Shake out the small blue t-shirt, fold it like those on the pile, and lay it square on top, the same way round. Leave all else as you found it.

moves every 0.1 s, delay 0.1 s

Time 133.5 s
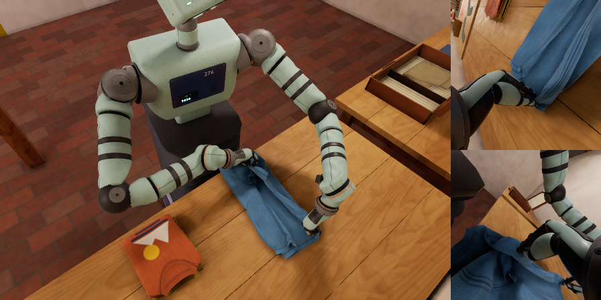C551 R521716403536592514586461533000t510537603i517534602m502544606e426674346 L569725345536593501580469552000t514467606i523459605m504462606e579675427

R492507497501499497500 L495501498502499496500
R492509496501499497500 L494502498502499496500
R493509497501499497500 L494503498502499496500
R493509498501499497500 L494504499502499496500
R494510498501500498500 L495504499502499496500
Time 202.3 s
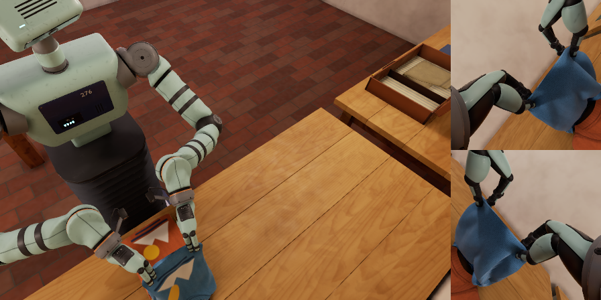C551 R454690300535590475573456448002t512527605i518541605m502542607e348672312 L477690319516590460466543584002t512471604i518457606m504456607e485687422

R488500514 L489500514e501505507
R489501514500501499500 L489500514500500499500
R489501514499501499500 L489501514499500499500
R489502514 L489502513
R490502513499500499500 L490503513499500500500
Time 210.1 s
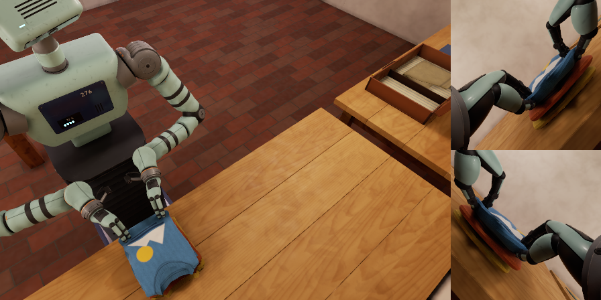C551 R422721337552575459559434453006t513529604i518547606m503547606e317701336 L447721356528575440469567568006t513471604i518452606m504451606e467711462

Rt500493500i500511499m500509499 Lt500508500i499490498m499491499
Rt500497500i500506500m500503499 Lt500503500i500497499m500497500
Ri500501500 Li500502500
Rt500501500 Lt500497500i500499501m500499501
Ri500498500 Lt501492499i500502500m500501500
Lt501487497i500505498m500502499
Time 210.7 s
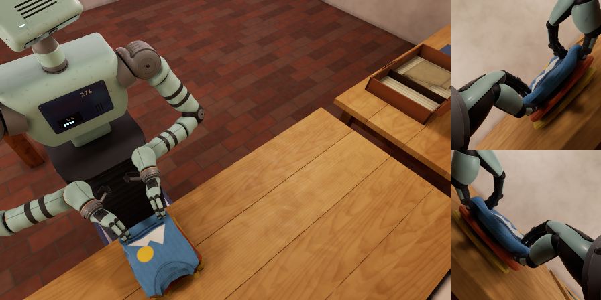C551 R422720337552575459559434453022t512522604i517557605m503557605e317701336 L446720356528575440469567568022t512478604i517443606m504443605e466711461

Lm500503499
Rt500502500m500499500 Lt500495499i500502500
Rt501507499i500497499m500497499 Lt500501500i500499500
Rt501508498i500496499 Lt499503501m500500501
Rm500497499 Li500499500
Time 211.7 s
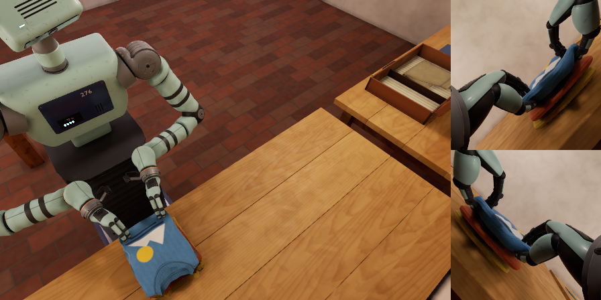C551 R422720338552575459559434453013t513528603i517554605m503554605e317701336 L446720356528575440469567568015t513471604i517444605m503444605e466711462

R492499509499499500500 L494498509
R493499509t500499501 L494499510500501500500
R493498508500500500500 L494498510
R493498508501500500500 L495497510501500501500t500505500i500501500e500499505
R493497508501500501500t500497500i500502500m500503501 L495497510
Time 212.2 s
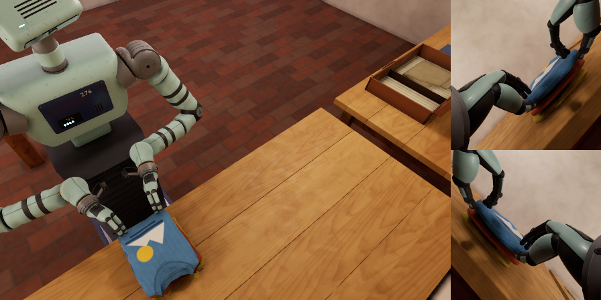C551 R418720342552575459559433454015t513526604i517554605m503554605e314702338 L443720361528575439469567568016t513472604i517443605m503444605e465712466

R493496508501500501500 L495497509501500500500
R495497505501500501500 L497497506501500500500
hold
hold
R498494501501500501500t500499500i500501500 L500494502501500500500t500501500i500499500m500499500
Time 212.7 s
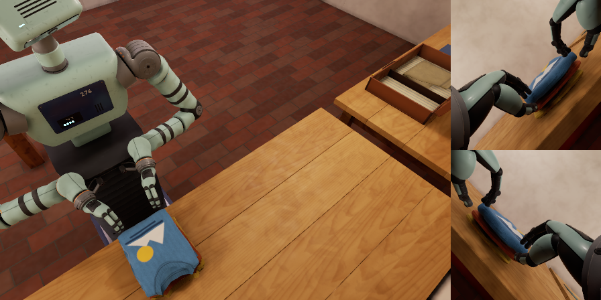C551 R416719345551576460560435453021t513523604i517556605m503556606e312702340 L441719365527576441468565569020t513477604i517444605m503444605e464712468

R496488501502500502500t500493500i500506500m500506500 L500488505503500501500t500507500i500493500m500493500
R494482501503500504500t500488500i500512500m500512500 L500482507504500502500t500512500i500488500m500487500
R493478501503500505500t500488500i500512500m500512500e499500501 L501478507505500503500t500512500i500489500
R494480501503500505500e493515526 L502475507507500503500
R496488500e492518532 L502476506508501503500e468514500
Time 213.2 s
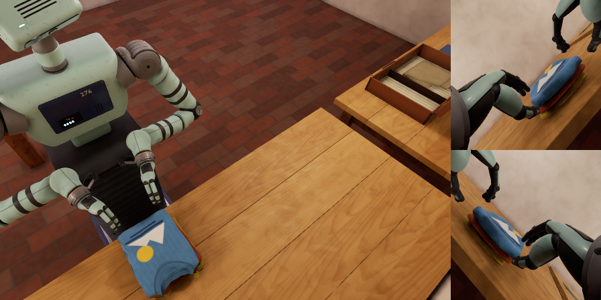C551 R413713345547581464564441451040t513514605i517566605m503566606e311702340 L442713367525580446467560573040t513487604i517434605m503434606e463712468

R497495500 L502485505e464514505
L501494503
L500498500
L500499500500499500500
hold
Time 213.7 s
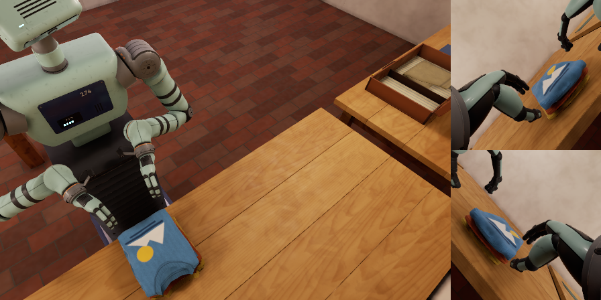C551 R412710344545582465565443450047t513510604i518569605m503569606e309706347 L442706369522585451466553577046t513490604i518432605m503431605e454716468

hold
hold
hold
hold
R501499501
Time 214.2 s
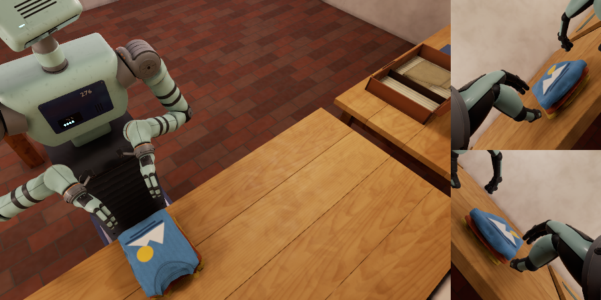C551 R412710344545582465565443450047t513510604i518569605m503569606e309706348 L442706369522585452465553577046t513490604i518432605m503431605e453716468

hold
hold
hold
R499496501e498502510 L500496501e493499503
R500490502e496504528 L499490501e476497507
R499482502e496500539 L499483501e464491509
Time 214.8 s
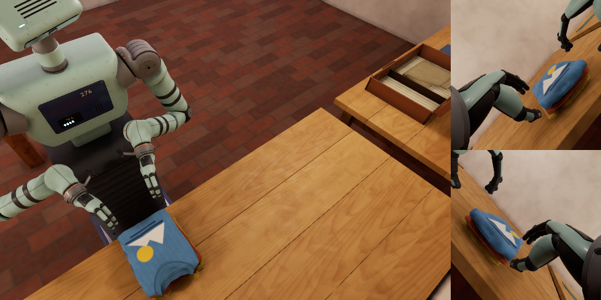C551 R412710345545582465565443450047t513510604i518569605m503569606e309707349 L442706369522585452465553577046t513490604i518432605m503431605e452716468

R498476502e498494542 L499477502499500499500e462485508
R499473501e502491540 L499472501e463482504
R500473500e504488534 L500472501e468481500
R501477500e503485526 L500477500e477480501
R501479500e502484523 L500480500e481479502
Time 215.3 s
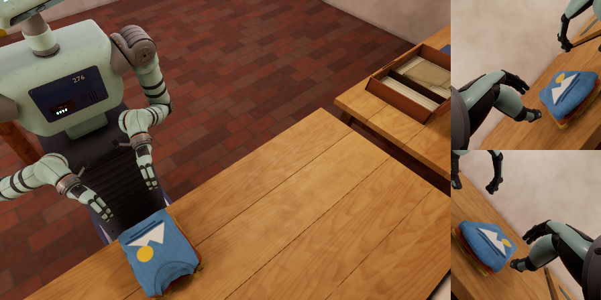C551 R412697345545582465565443450047t513510604i518569605m503569606e309704370 L442693369522584451466554577046t513490604i518432605m503431605e433709470

R500479500e503483522 L500479500e482479501
R499480501e503483521 L500479501e483479501
R500480501e503483521 L500481501e482479501
R500481501e505483522 L500482501e481478501
R500485501e504482524 L500485500e481478502
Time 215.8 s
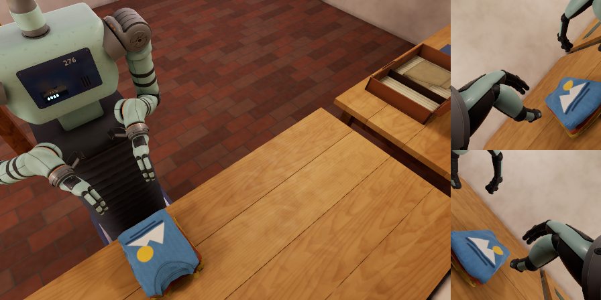C551 R412686345545582465565443450047t513510604i518569605m503569606e311695382 L442683369523584451466554577046t513490604i518432605m503431605e422697471

R500492500e504488523 L500492500501500501500e482484502
Re504496515 Le488493500
L500499500500500500500
hold
hold
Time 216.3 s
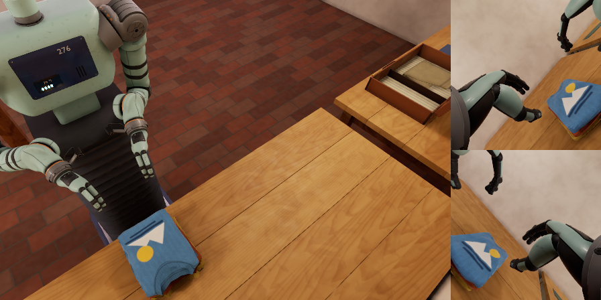C551 R412683345545582465565443449047t513510604i518569605m503569606e313689391 L442679369522585452465553577046t513490604i518432605m503431605e415690472

hold
Lt505497501i500496500m500499500
Lt526484499i501481497m500488501
Lt543464488i503467491m500469499
Lt542447473i504458481m500453489
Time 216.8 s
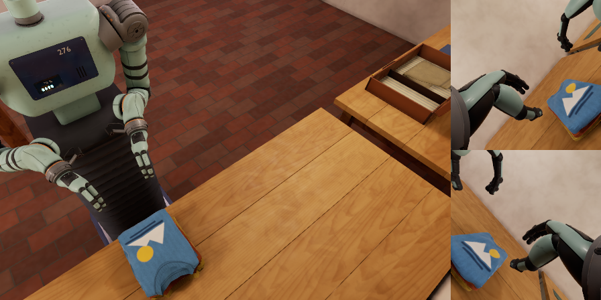C551 R412683345545582465565443450047t513510604i518569605m503569606e313690391 L442679369522585452465553577047t520487605i518426605m503429606e415691471

Lt517440462m500454481
Lt493451466i502483488m500473485
Li501492493m500489491
Lt490488492i501494494m500494494
Lt494496498
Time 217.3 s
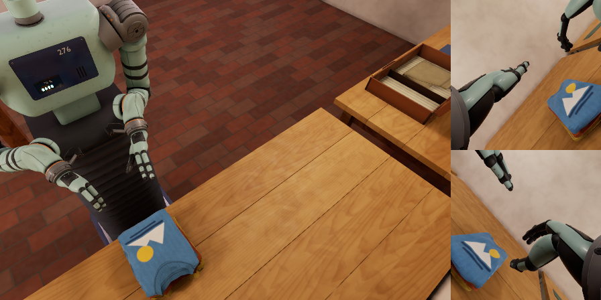C551 R412683345545582465565443450047t513510604i518569605m503569606e313690391 L442679369522585452465553577024t553417565i522384586m503376590e415691471

Rt505502501i500504500m500501500
Rt526516499i501517498m500512501
Rt543536488i503534491m500533498
Rt541553472i504542481m500549487
Rt517560461m501543483
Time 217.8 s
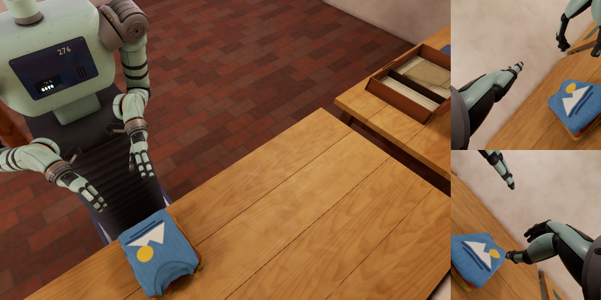C551 R412683345545582465565443450049t536522604i518585604m503582607e313690391 L442679369522585452465553577024t547413563i522380582m503372586e415691471

Rt493549466i502517487
Ri501507494m501511491
Rt490512491i501506494m500507493
Rt495504498
R502501498t497501500 L501501498
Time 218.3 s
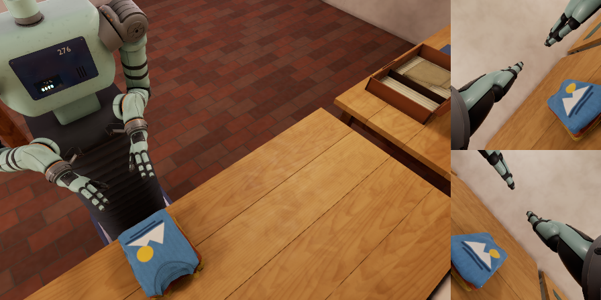C551 R412682345545582465565443450024t550585563i522617585m504625590e313690391 L442679369522585452465553577024t547413563i522380582m503372586e415691471

R505504495501500501500 L503505494e507501496
R508509491502501502500 L505511489501499501500e518502493
R511515487502501502500 L507516484502499501500e528503490
R514518485502501502500 L508520481503499501500e532501489
R514521484502501503500e511500483 L509524480503499501500e533500488
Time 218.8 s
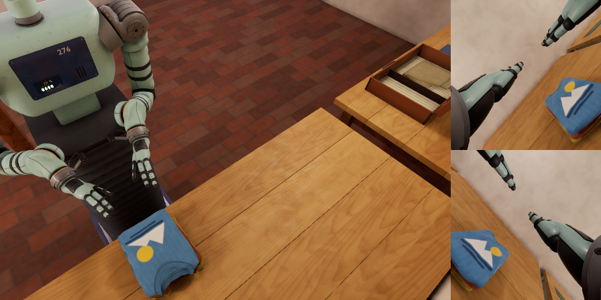C551 R415687341543584466566446448025t546587563i522621582m504629586e316690388 L444684364522586453464552578024t547413563i522380582m503372586e423691469

R513523485503501503500e508499478 L508525481502499502500e533498489
R511524486503501504500e508500481 L507526483503499502500e531497489
R509524488503501504500e509500489 L506526485503499501500e529496489
R508525490502501503500e509500494 L506527488502499501500e524495490
R507524493502501503500e508500496 L505527491502499502500e513497492
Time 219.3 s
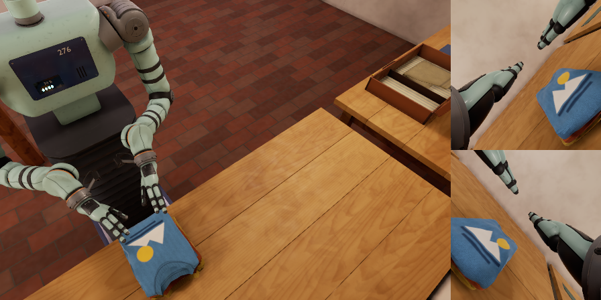C551 R422701333536588470568453444025t546587563i522621582m504629586e321690379 L449699354521589459461546580024t547413563i522380582m503372586e440690462

R505525495503501503500e507500497 L503528493503499502500e504499494
R503526496502501502500e505501499 L502528495e500500496
R502527498e501500498 L502529497501500500500e500500498
R501526499e498499492 L501528499e499500499
R500525499e499499493 L500526499e498500499
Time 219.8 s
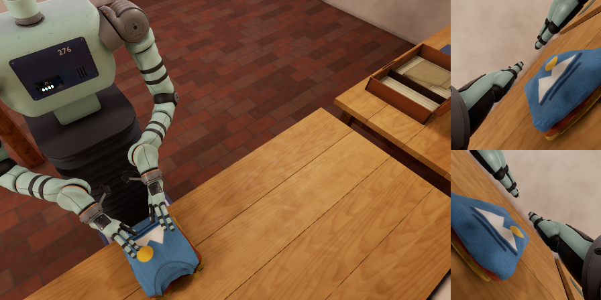C551 R425717330532591473569458441025t546587563i522621582m504629586e325690378 L451716350520591462459542581024t547413563i522380582m503372586e443690459

R500520500e501500498 L500522500e498500498
R500514501 L500515501
R500508501 L500508501
hold
hold
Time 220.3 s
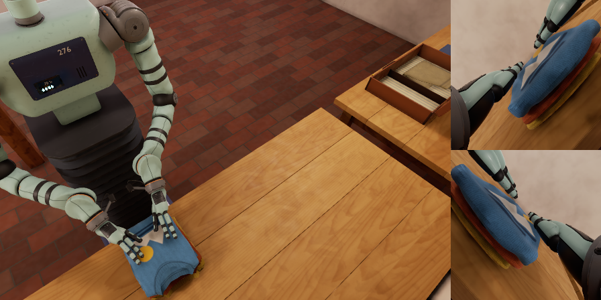C551 R426727329532591473569458441025t546587563i522621582m504629586e325690376 L451727350520591462459542581024t547413563i522380582m503372586e442690459

hold
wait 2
R499497500
hold
R500498500
hold
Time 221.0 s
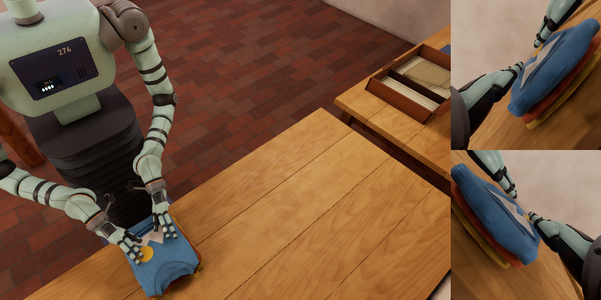C551 R425727329532591473569458441025t546587563i522621582m504629586e325690376 L451727350519591462459542581024t547413563i522380582m503372586e442690459

hold
R499501501 L499501501
R499504501 L499504501
R499505501 L499505500
R499506502 L500506500
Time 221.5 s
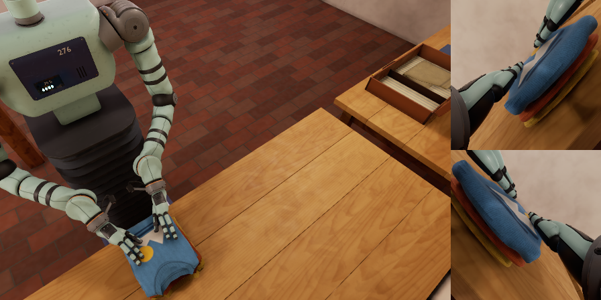C551 R425729329532591473569458441025t546587563i522621582m504629586e325690376 L451729350519591462459542581024t547413563i522380582m503372586e442690459

R499507502 L500507501
R499507501 L499506501
R499506501 L499505501
R500504501 L499504501500499501500
R500502501
